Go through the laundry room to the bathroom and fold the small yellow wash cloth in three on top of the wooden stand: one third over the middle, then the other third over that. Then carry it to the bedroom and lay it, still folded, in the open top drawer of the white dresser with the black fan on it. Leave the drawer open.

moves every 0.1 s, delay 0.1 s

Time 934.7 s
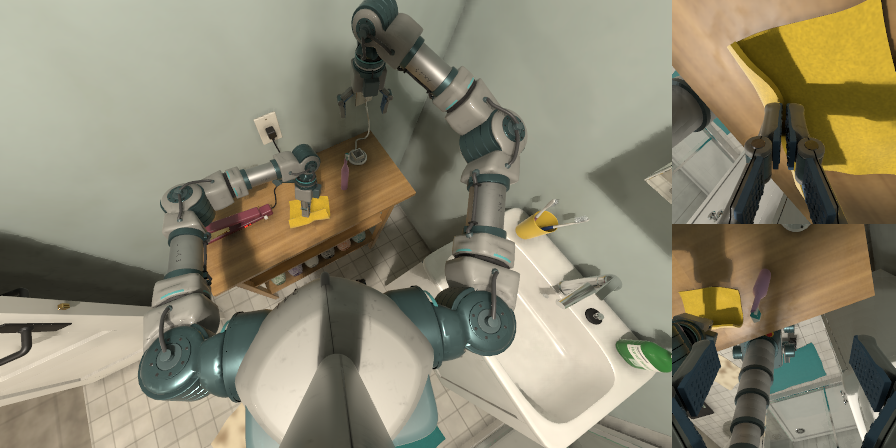C569 R517627378500600500599500514096e578600333 L475699339492593465522536591002e414634312 E492569

L500506508491502502500
L499503505495501502500
hold
hold
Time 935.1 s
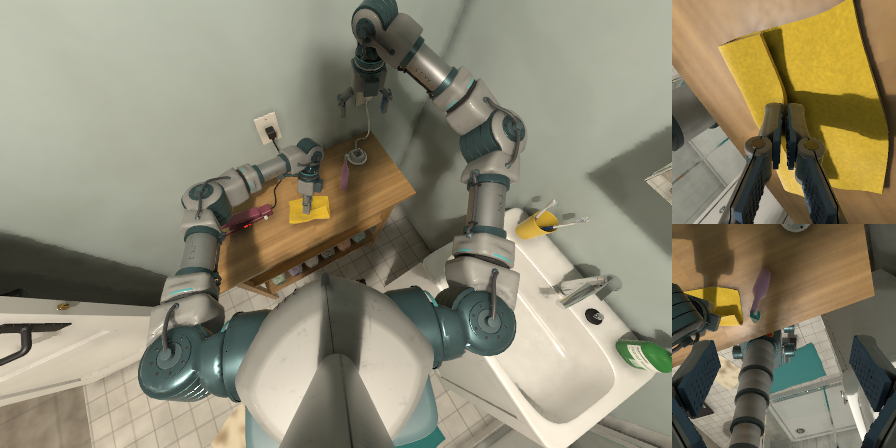C569 R517627378500600500599500514096e577600333 L475702343488588454522548585002e423636314 E492569

hold
hold
hold
hold
hold
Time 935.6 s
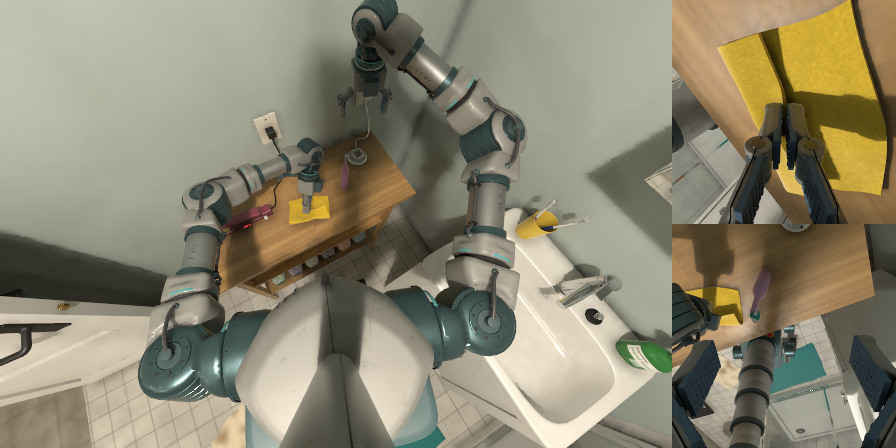C569 R517627378500600500599500514096e577600333 L475702343488588454523547585002e423636314 E492569

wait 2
L500496493502500499500
L501495488504500499500
L501495488504500499500
L501497491
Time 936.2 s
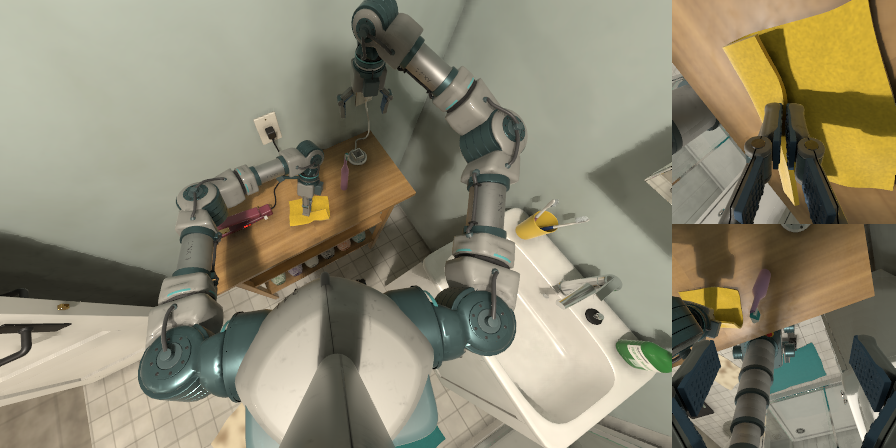C569 R517627378500600500599500514096e577600333 L475701340489590458523544587002e420636314 E492569

L499501499498500500500
L499504504495500501514
L499503504
hold
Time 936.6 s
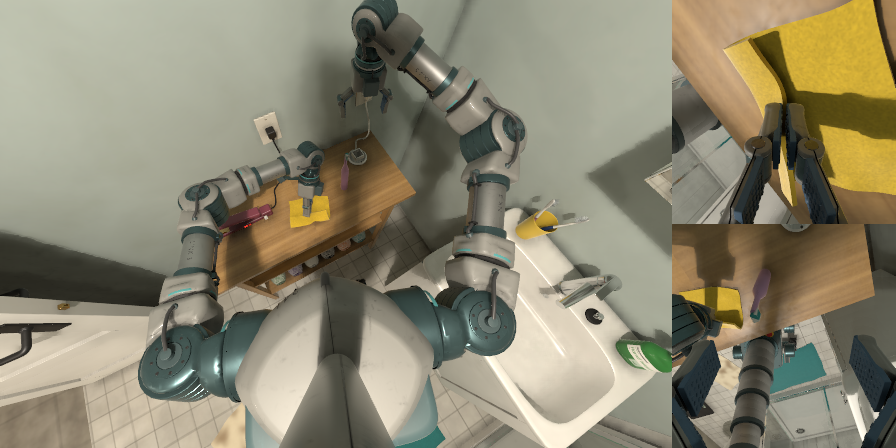C569 R517627378500600500599500514096e577600333 L476702340488588455523547585002e421636314 E492569

L499499499500500500500
L499498498
hold
L500497500
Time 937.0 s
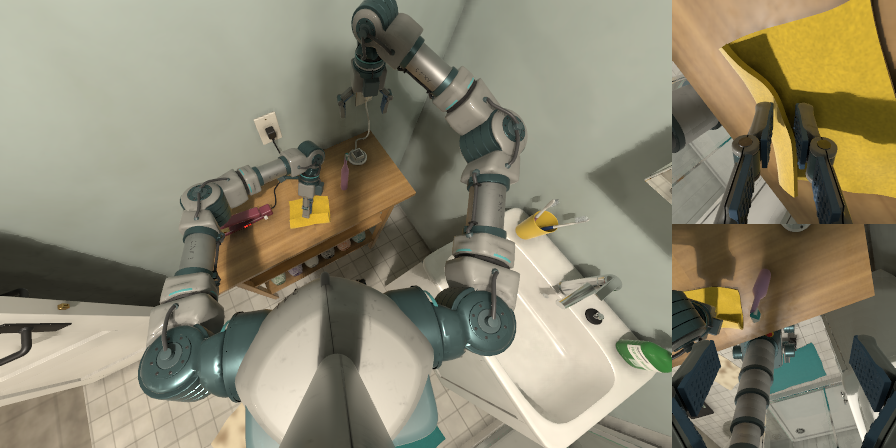C569 R517627378500600500599500514096e577600333 L476702340488588454523547585017e422636314 E492569

L500493506
L501487512501500500507
L502484512503498498500
L503485509505495496519
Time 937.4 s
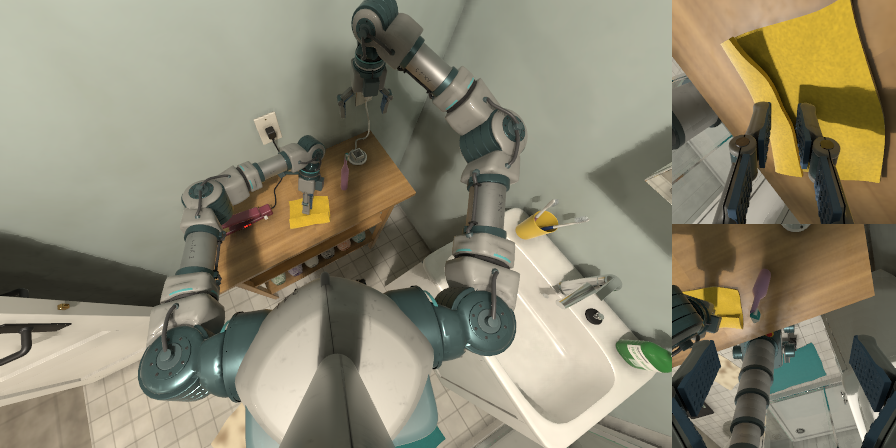C569 R517627378500600500599500514096e577600333 L476699344488589455522547586024e423635315 E492569

L503486505508493495500
L502487502511491494521
L502487501512490493500
L503487500511490492521
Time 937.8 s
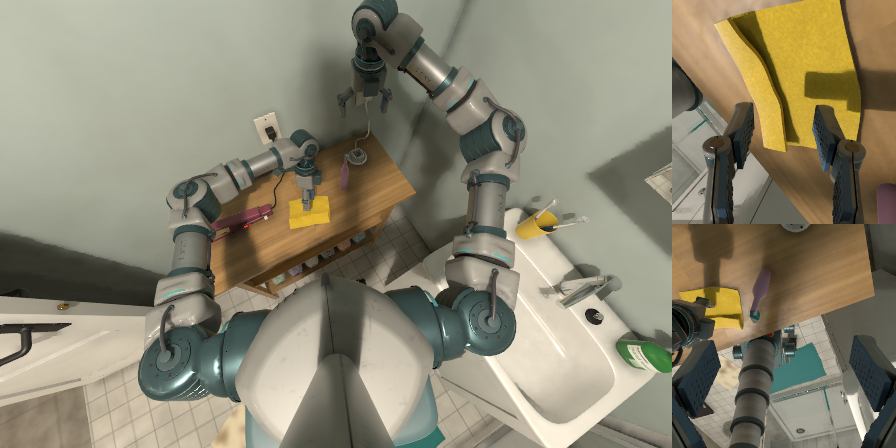C569 R517627378500600500599500514096e577600333 L477693347500594466515533593052e417632314 E492569

L504486500511490492500
L503486500511490492521
L503487501511490493500
L503487501511491493521
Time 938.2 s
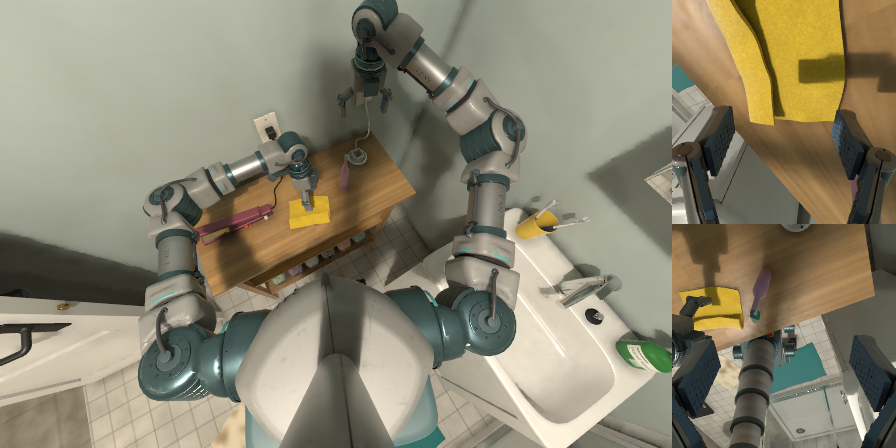C569 R517627378500600500599500514096e577600333 L479688347515598484504516599081e406631310 E492569

L504487501511491492500
L503487500510491493500e483497491
L502491499506494495500
hold
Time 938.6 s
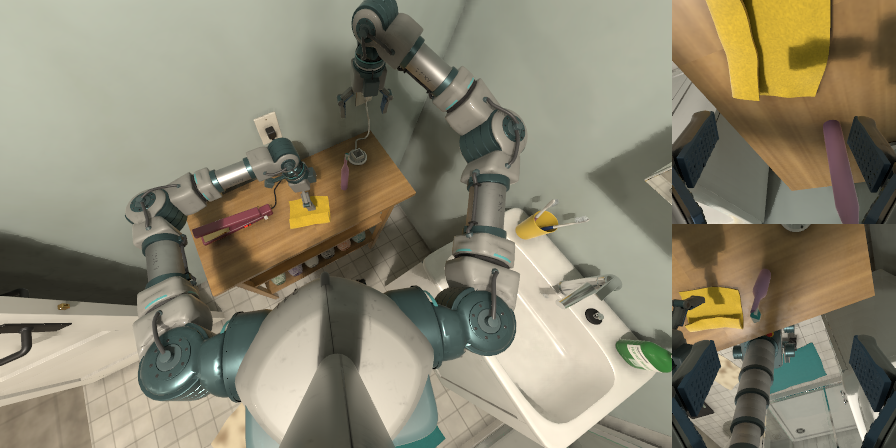C569 R517627378500600500599500514096e578600333 L481683348525597501491501600096e398630306 E492569

L500499499
hold
L499500500500500501482
L497506504499499504500
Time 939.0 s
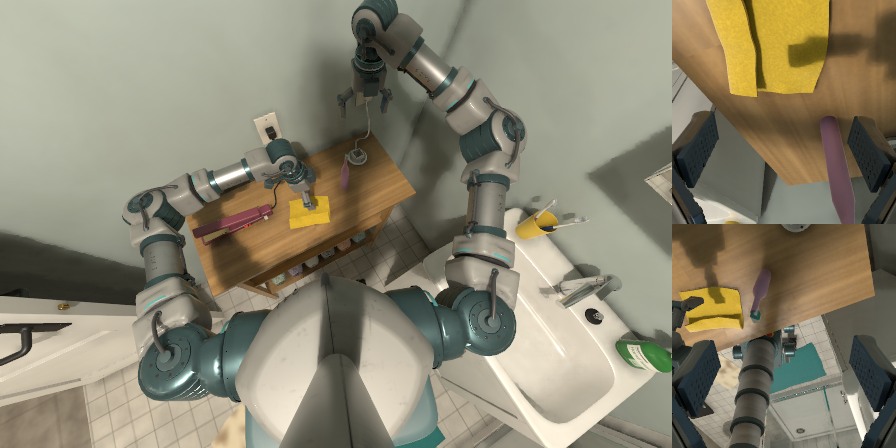C569 R517627378500600500599500514096e578600333 L481683348526597502491501600096e397630305 E492569

L494515510497498507460
L491523515495497510467
L490527517494497512475
L492525514496497510500
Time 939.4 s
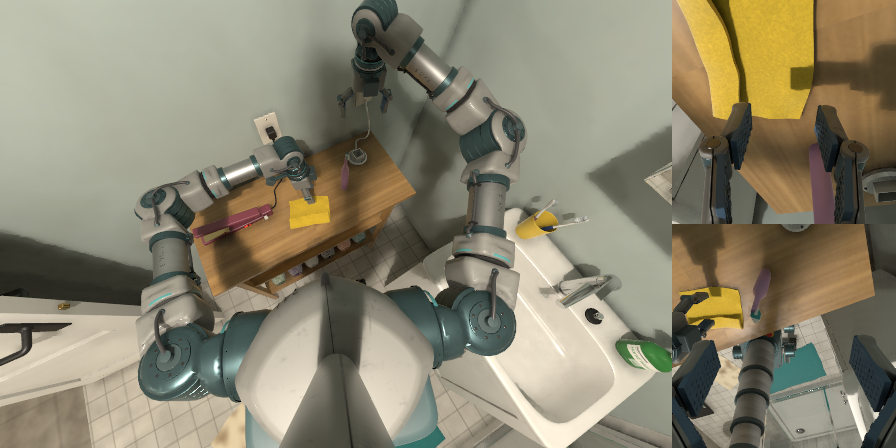C569 R517627378500600500599500514096e578600334 L478691354515599497487505599048e402631308 E492569

L495522508498498507500
L497519503
L498518500
L499517499
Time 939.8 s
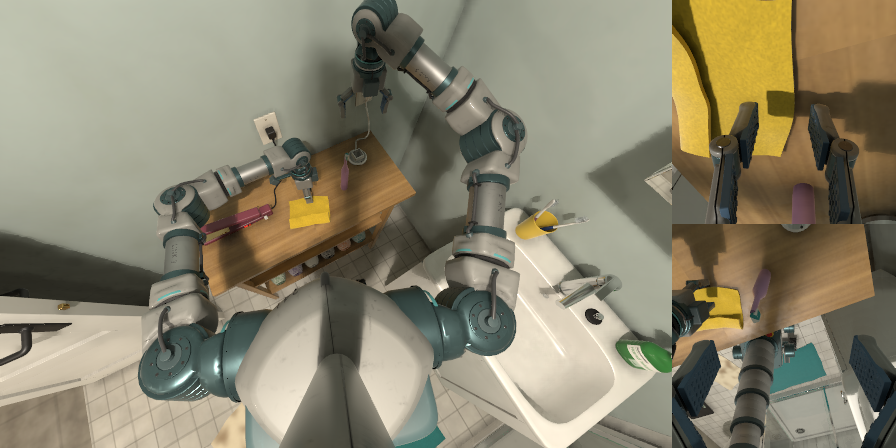C569 R517627378500600500599500514096e577600333 L476702357507600493484508598040e410634311 E492569

L500515499
L500508499
hold
hold
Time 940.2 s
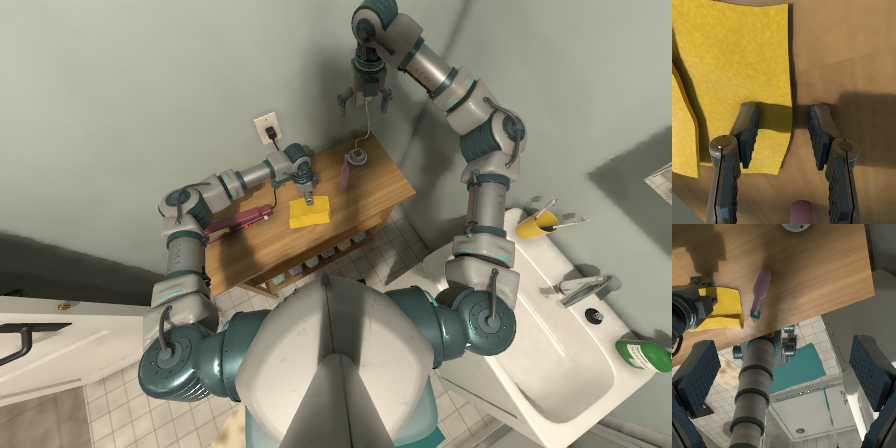C569 R517627378500600500599500514096e578600334 L476706358507600494484507599040e411636311 E492569

hold
L500503496499500500490
L500502494499500500480
L501502492
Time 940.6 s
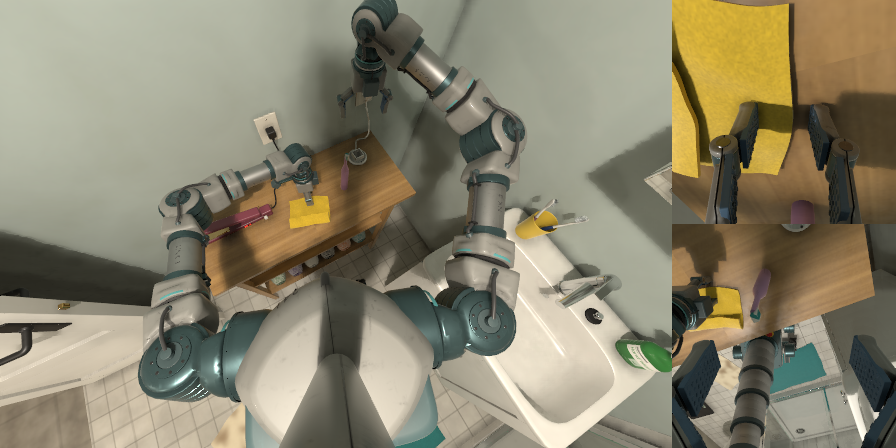C569 R517627378500600500599500514096e577600334 L476706357506600494484507598038e411636311 E492569

L501503491500500500477
L500503492
L500503491500500500492
L500504492499500500495
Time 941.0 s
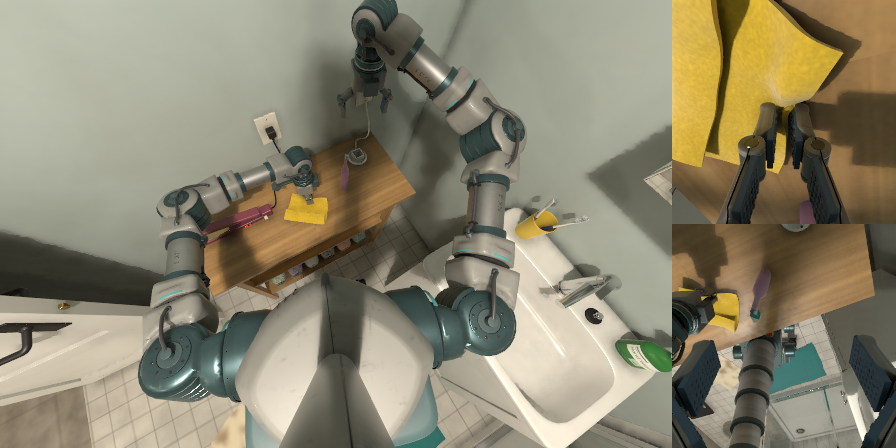C569 R517627379500600500599500514096e577600334 L477705355506600494484507598008e410636310 E492569

L501504492
L500503494
L499502496500500500500
L499495495
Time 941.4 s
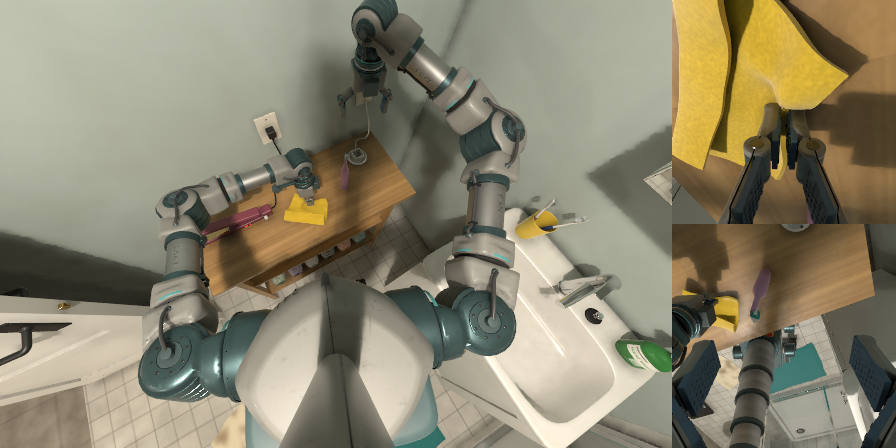C569 R517627379500600500599500514096e577600334 L477705353506600494484507598004e409636310 E492569

L499486493
L500479493
L501478494
L500486495
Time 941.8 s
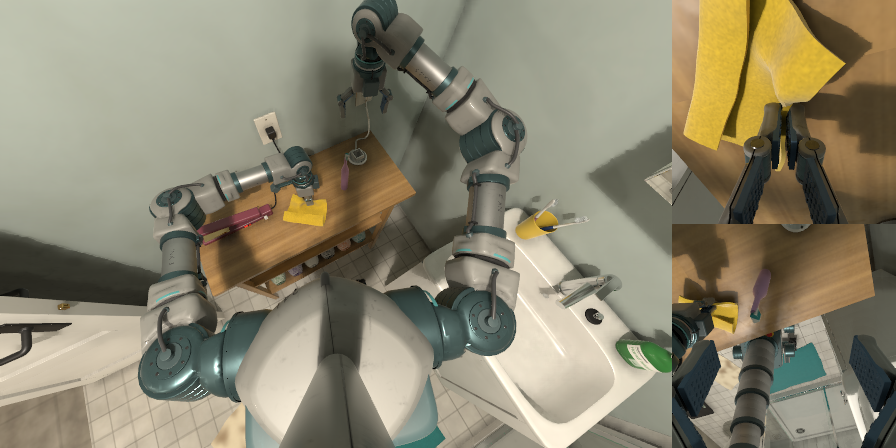C569 R517627378500600500599500514096e578600333 L477700351506600494484507598003e407634309 E492569

L500494497
hold
hold
hold
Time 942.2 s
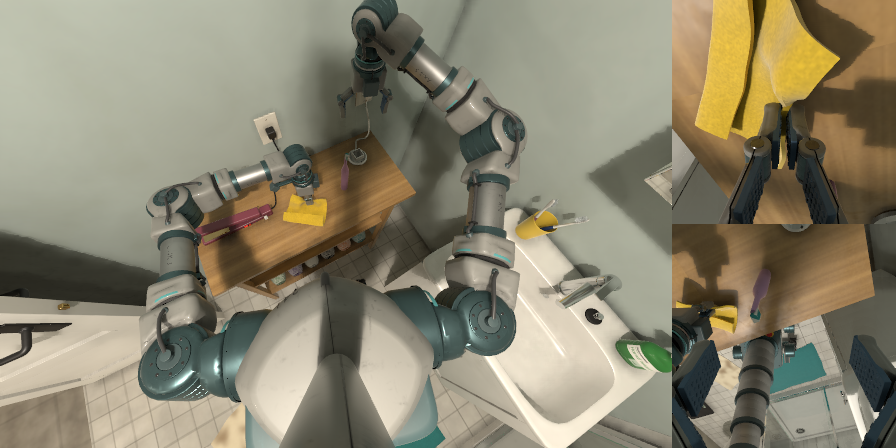C569 R517627378500600500599500514096e578600333 L477698350506600494484507598003e407633310 E492569

hold
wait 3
L498495496506504501500
L496491492512508502500
L495489490515509503500
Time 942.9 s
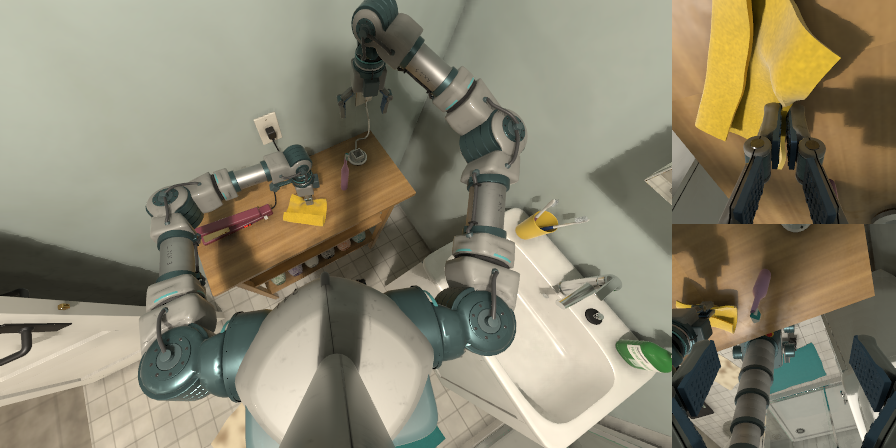C569 R517627378500600500599500514096e577600333 L477697349505600497486504599003e406632309 E492569

L495491490515509503500
L495493490514510503500
L495494489514509503500
L496496486515508501500
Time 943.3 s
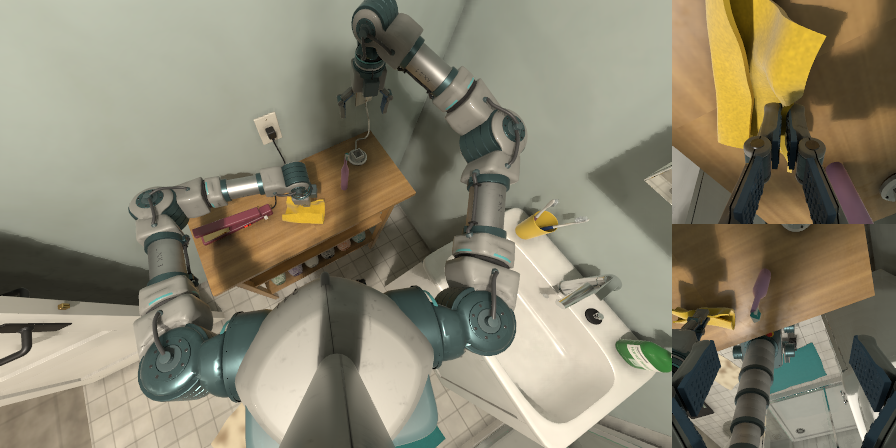C569 R517627378500600500599500514096e578600334 L475694346502598518500482598003e399629307 E492569

L497500483516507499500
L497503482516506498500
L497504482516506498500
L498507483511504499500e491509491
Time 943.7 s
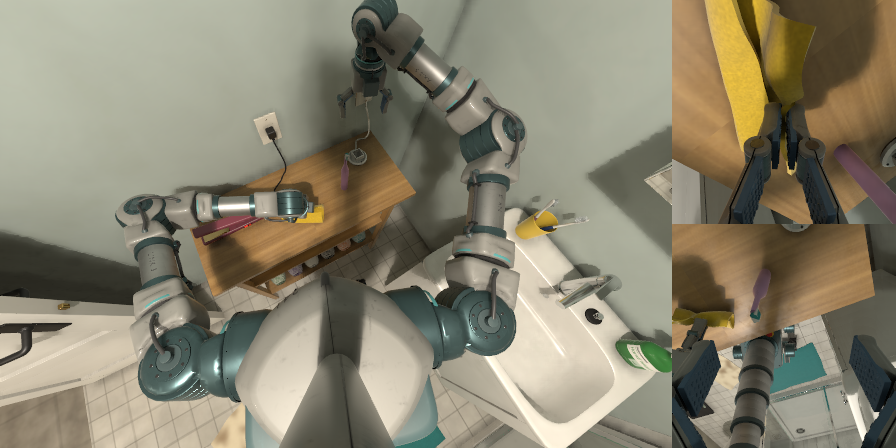C569 R517627378500600500599500514096e578600334 L473694340505591540510459591003e393631302 E492569

L498510484507502499500
L498512486
L498512488502500500500
L499508492502500500500
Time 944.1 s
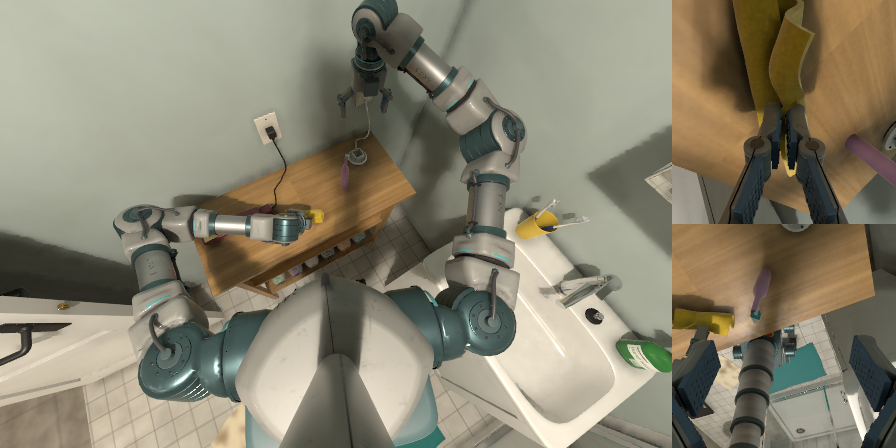C569 R517627378500600500599500514096e578600334 L473698333508586551513449585003e390635298 E492569

hold
hold
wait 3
L501498500
hold
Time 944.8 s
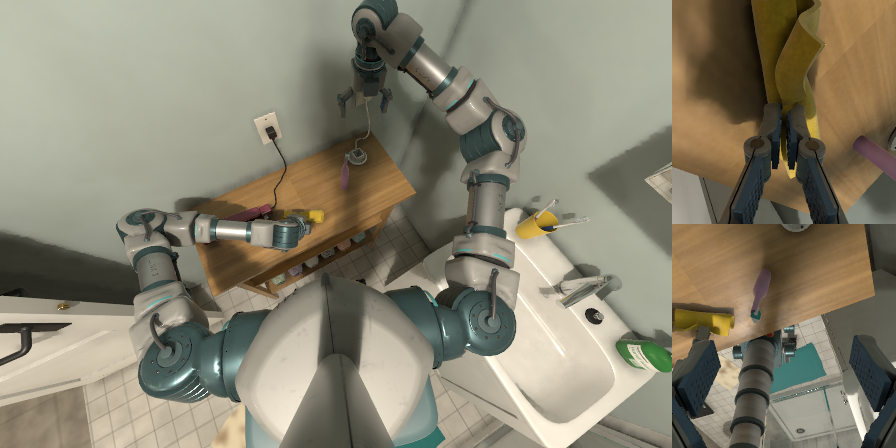C569 R517627378500600500599500514096e578600334 L472700332508585552513447584003e389637297 E492569

hold
hold
hold
L500500497503496500500
L500501494506492500500
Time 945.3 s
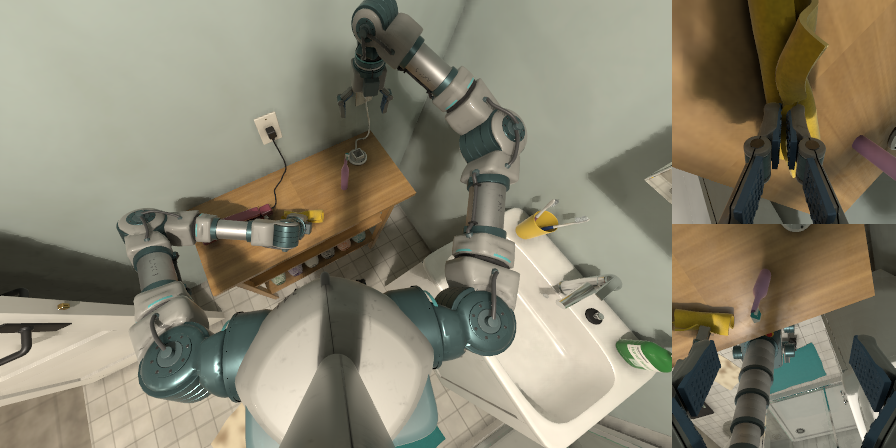C569 R517627378500600500599500514096e578600334 L473700332508585552513447584003e390637298 E492569

L500502493507491499500
L500501494507491499513
hold
L500499498502498500500
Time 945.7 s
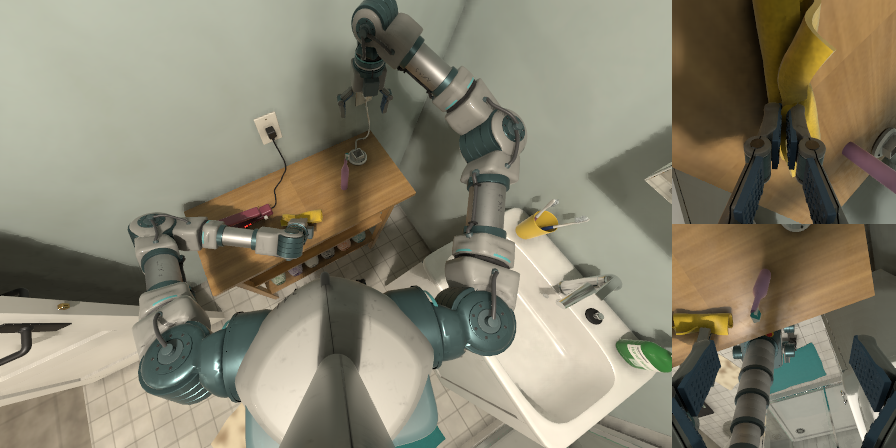C569 R517627378500600500599500514096e578600334 L472701330502580560502440580004e392643297 E492569

L500499499
L500498497
L500493492
L499488486499501501504
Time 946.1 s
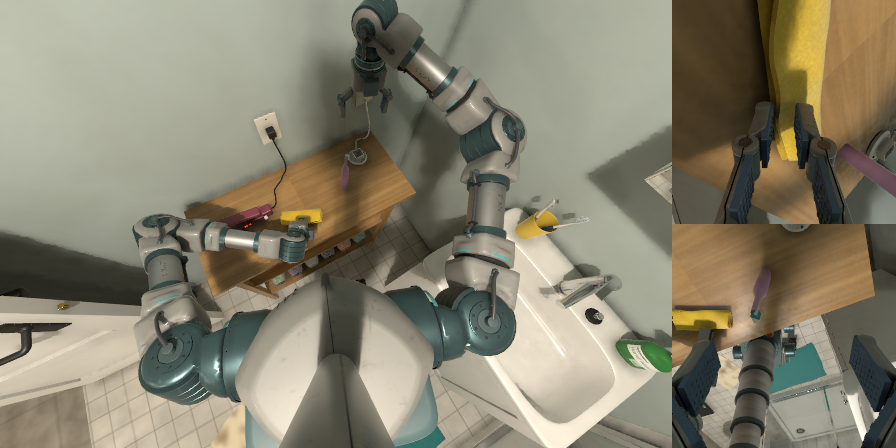C569 R517627378500600500599500514096e578600334 L473701329501579561501439579016e393644297 E492569

L499484485496504501500
L499483488492508502513
L498483493486513503500
L498483497482518504510
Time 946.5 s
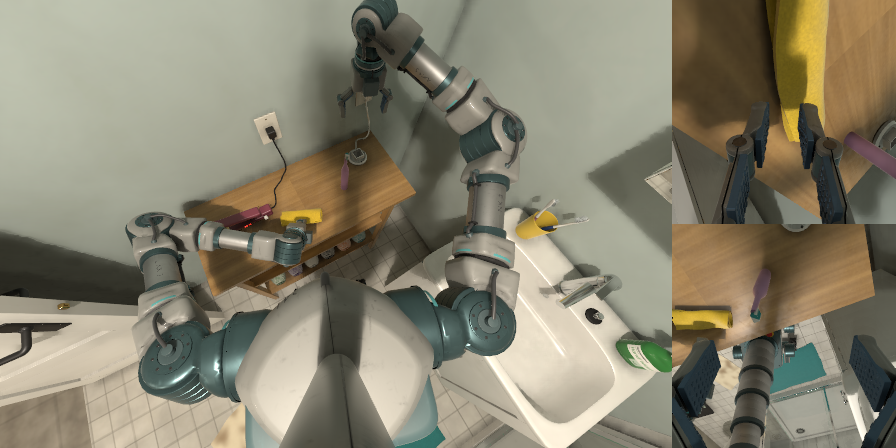C569 R517627379500600500599500514096e577600334 L472696324504582557507443582028e391640297 E492569

L499483498480520504500
L501484498481520504512
L504486499485524505500e502472508
L505488499490528506514
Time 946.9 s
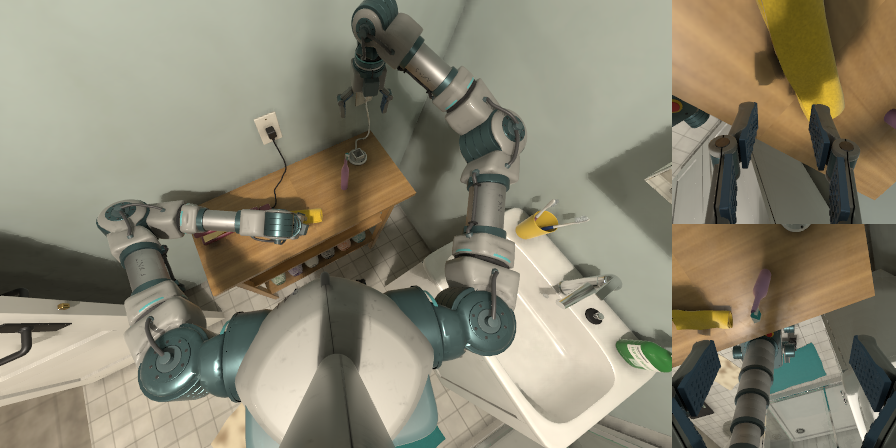C569 R517627378500600500599500514096e578600334 L472689323510595531534468588046e387627299 E492569

L505490498493530507500
L505492498495531507515
L506493498495532506500
L506494498496532506516
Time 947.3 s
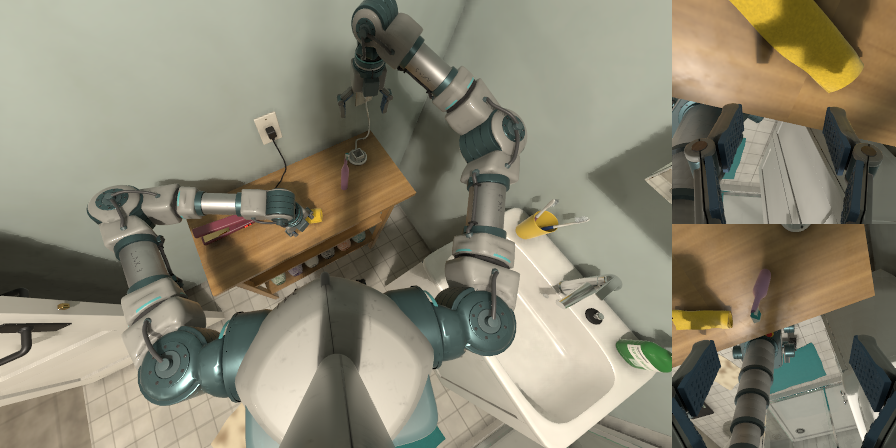C569 R517627378500600500599500514096e578600334 L474686323510598515571483568068e390619303 E492569

L507494499496532506500
L507494499496532507516
L507493498496532507500
L506493498496529506500
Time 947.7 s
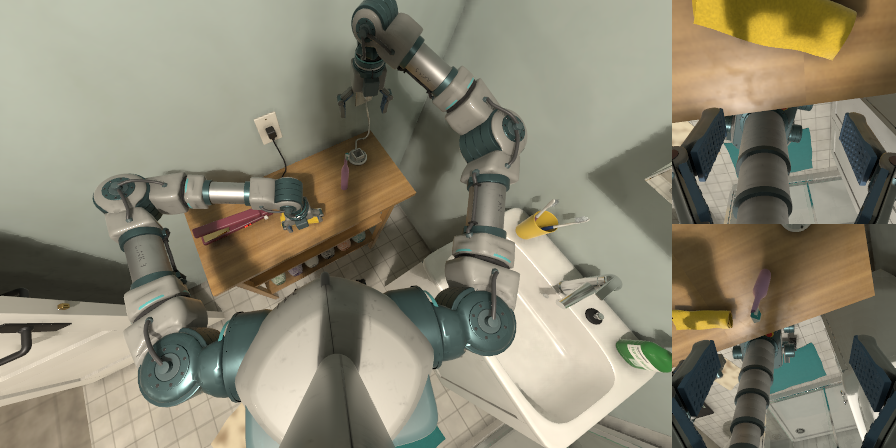C569 R517627378500600500599500514096e578600334 L477683322505600504596494528091e396614307 E492569

L504495499497518503500
hold
L500499499500501500500
hold
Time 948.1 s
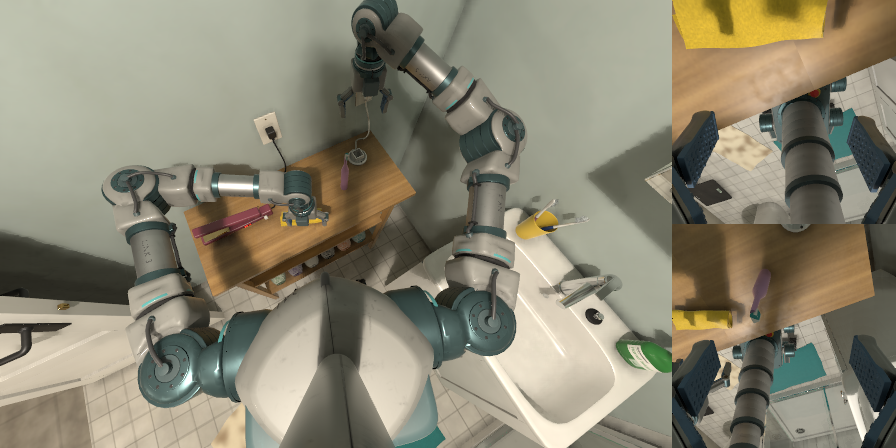C569 R517627378500600500599500514096e577600333 L478682322500600499600500500096e400612309 E492569

L500500500501499501489
L503504506501498502500
L507510515500496504472
L511516523499494506500
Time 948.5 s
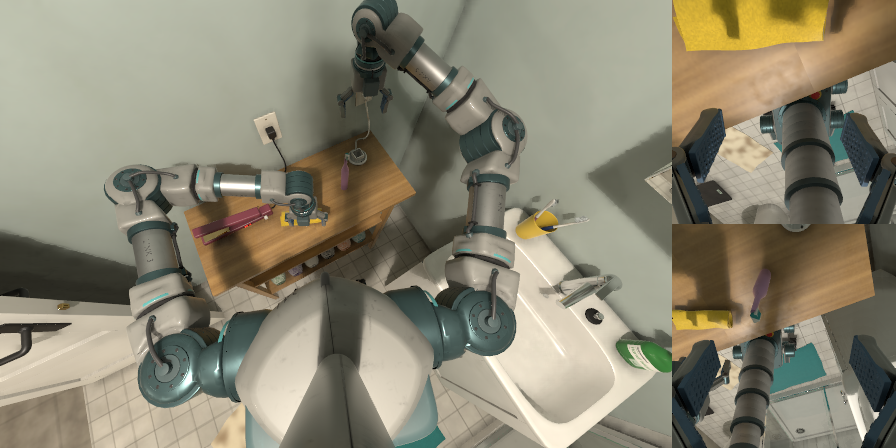C569 R517627378500600500599500514096e578600334 L479683323499600500600501501084e402613310 E492569

L513519528500493508477e534507514
L511519524500494507500e533506512
L508518517500496505500e526509508
L504518509501498503500
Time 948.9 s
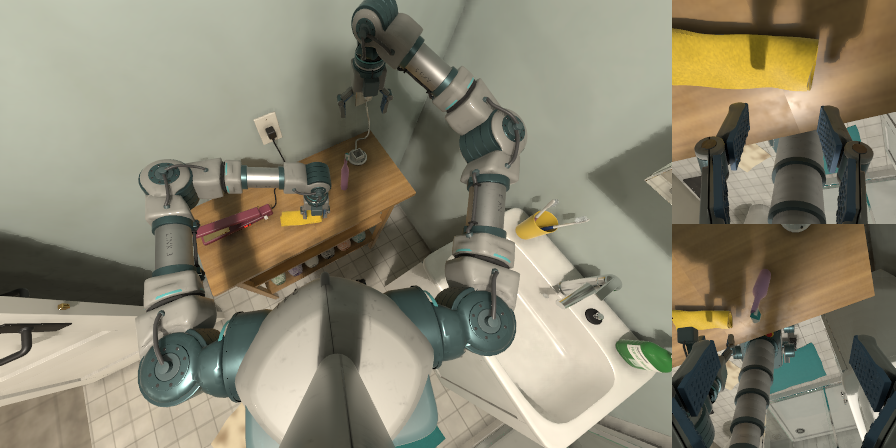C569 R517627378500600500599500514096e577600333 L484691334489599498599511510054e414616315 E492569

L501517504
L500518500
L499518499
L499518499
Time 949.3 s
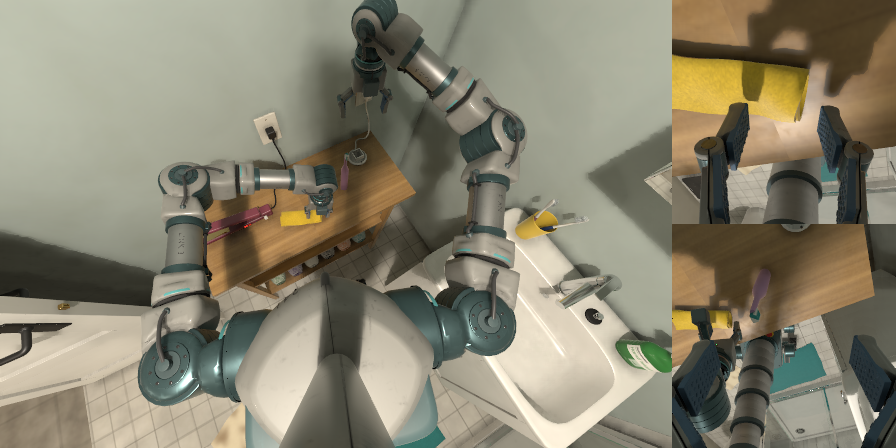C569 R517627378500600500599500514096e577600333 L485699337486599498598514512054e419620317 E492569

L499516499
L499509499
hold
hold
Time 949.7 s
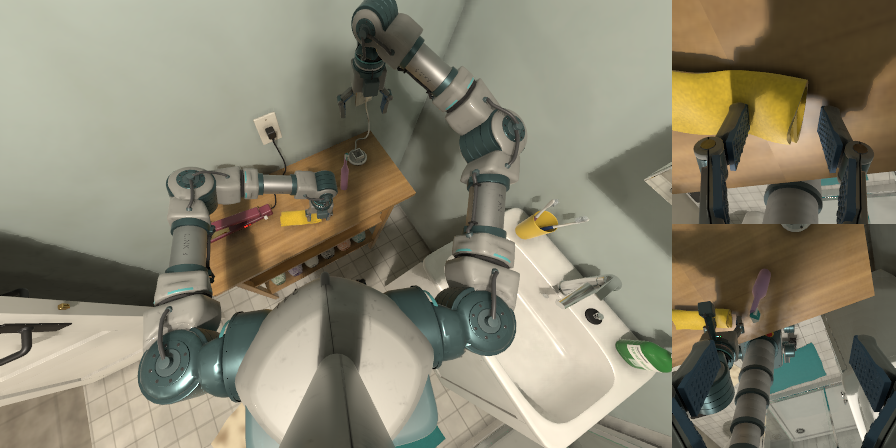C569 R517627378500600500599500514096e577600334 L485706337486599498598514512054e420624316 E492569

hold
L497501498500500500489
L496501498500500500478
L494501498
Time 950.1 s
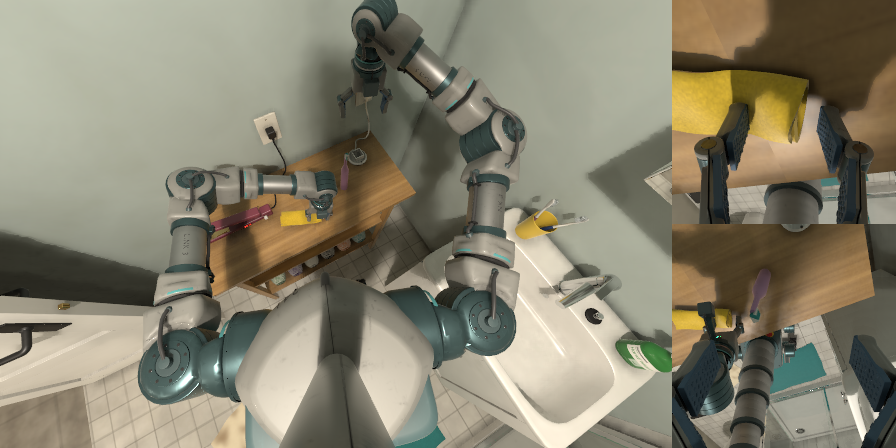C569 R517627378500600500599500514096e577600334 L485706337486599499598514512051e419624316 E492569

L494502498500500500476
L495503498
L496503498499500499490
L495504498499500499490
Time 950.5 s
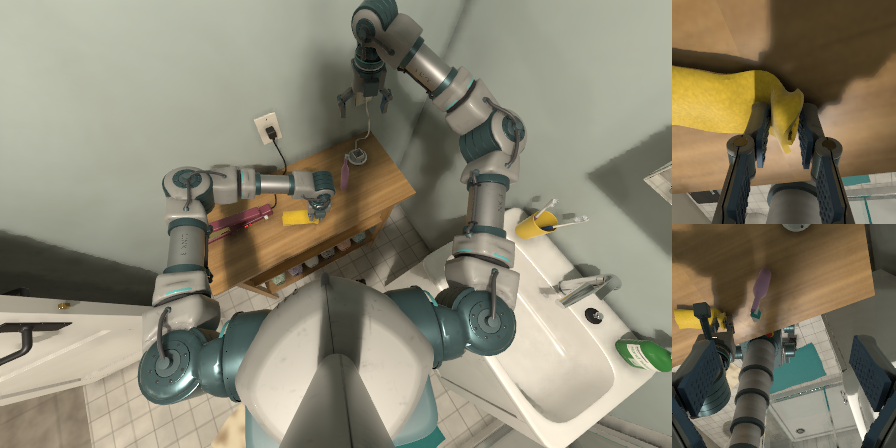C569 R517627379500600500599500514096e577600334 L483705337485599499598515512020e418623317 E492569

L495504498500500499492
L495504498500500499493
L495504498500500499494
L496504498499500499495
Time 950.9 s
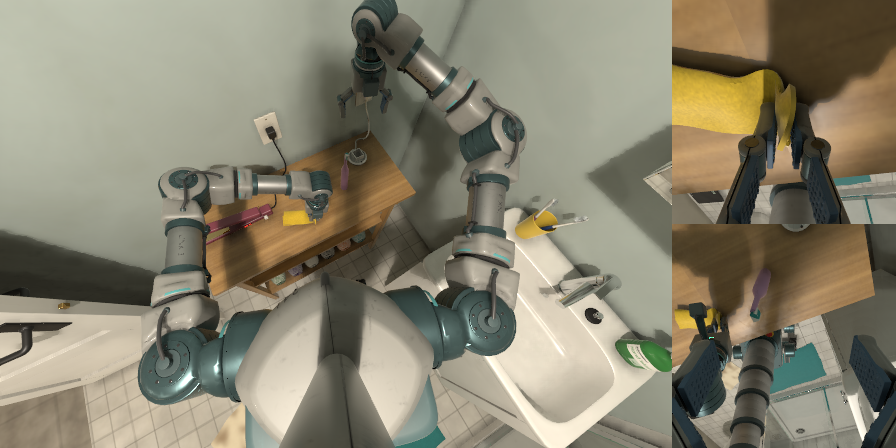C569 R517627379500600500599500514096e577600334 L481705337486599499598514512008e417623316 E492569

L496503498
L493493498500499497500
L489482498501499495500
L487472497501499494500
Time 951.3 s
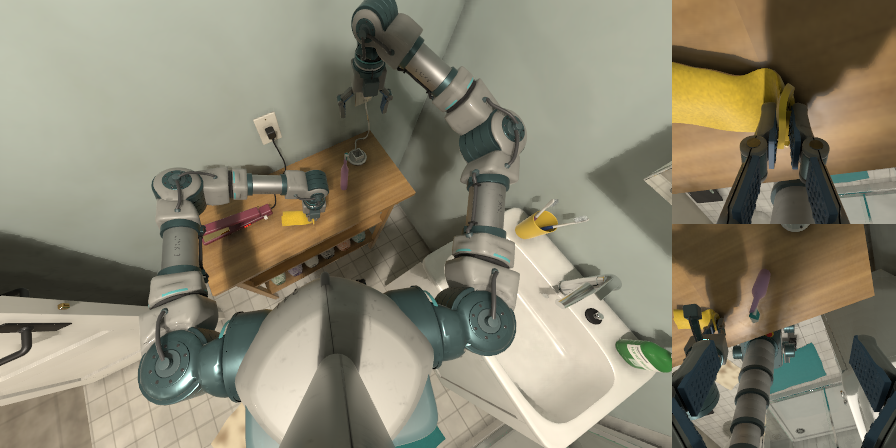C569 R517627379500600500599500514096e577600334 L479703336489599498599511512008e413622315 E492569

L487466496501500494500
L488465496500500494500
L489465496500500494500
L490460494
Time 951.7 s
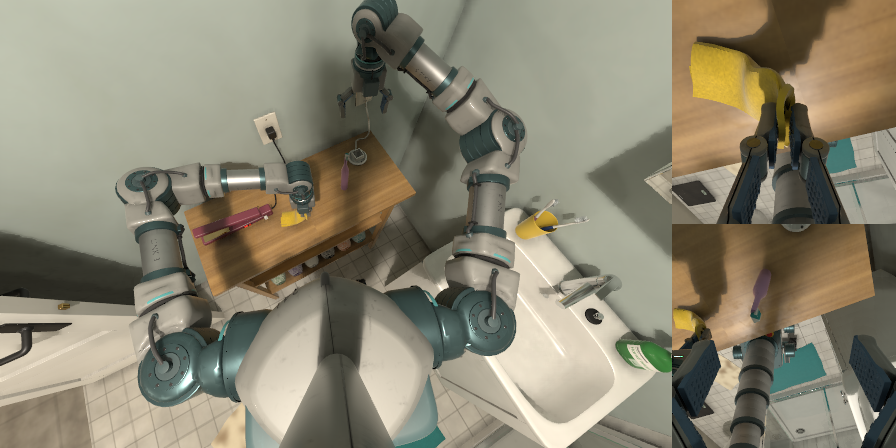C569 R517627378500600500599500514096e578600334 L474687335499600500599501512008e400614310 E492569

L490454492
L492451490
L493452490
L494459491e493477493
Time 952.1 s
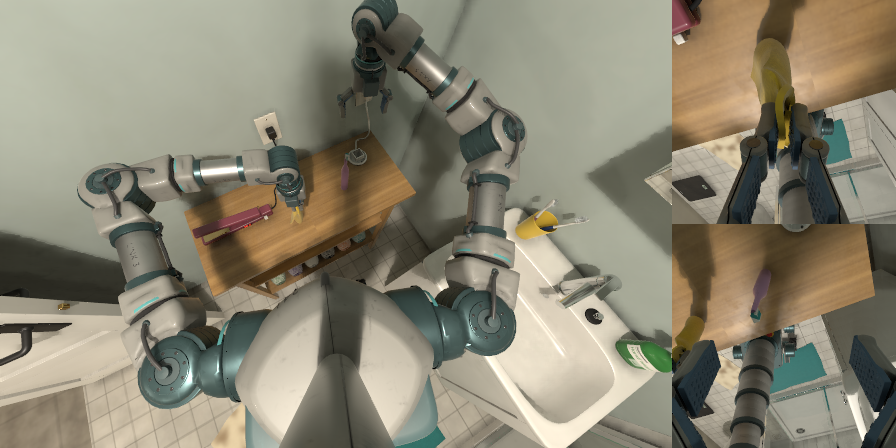C569 R517627378500600500599500514096e578600334 L471670332500600500599500512008e395607307 E492569

L495470493
L498483496
hold
hold
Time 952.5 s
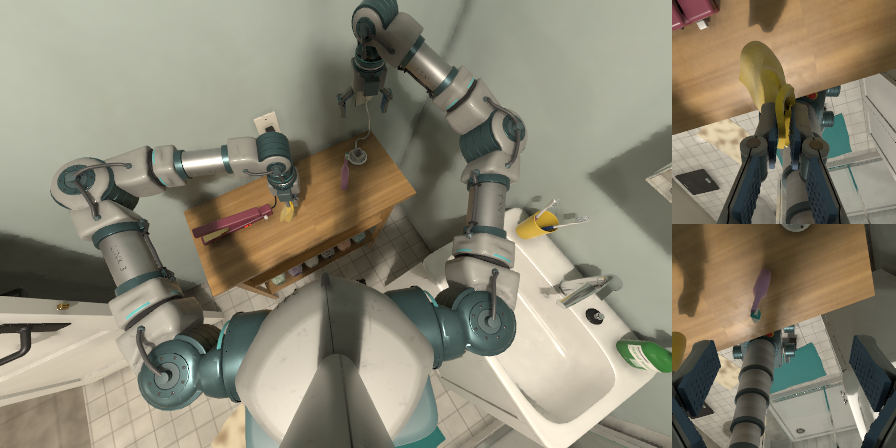C569 R517626378500600500599500514096e578600334 L469659330499600500599501512008e393599304 E492569

hold
L500499499500499499500
hold
hold
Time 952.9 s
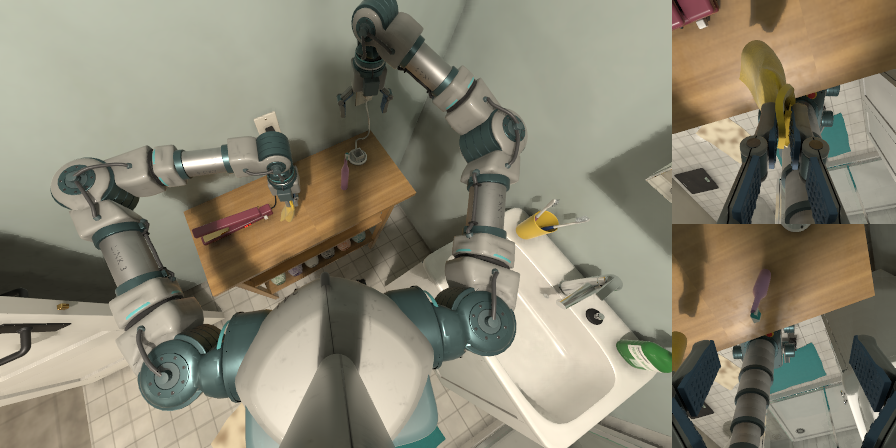C569 R517626378500600500599500514096e577600333 L469659330500600499599500513008e393599304 E492569

hold
hold
hold
hold
